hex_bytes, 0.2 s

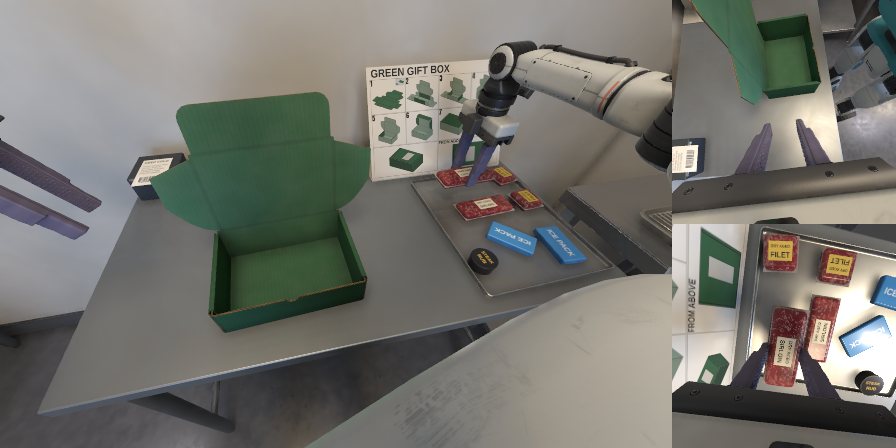R 332 411 560, 1 100 1, 26 1 -97, 56. L -364 265 264, 41 91 11, 26 0 -97, 44. Base. Head -27 47. Camera 492, 0 73 68, 100 0 0

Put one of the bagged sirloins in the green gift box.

61091377B8067E854D9E7800800800800800800A7E800800800800800
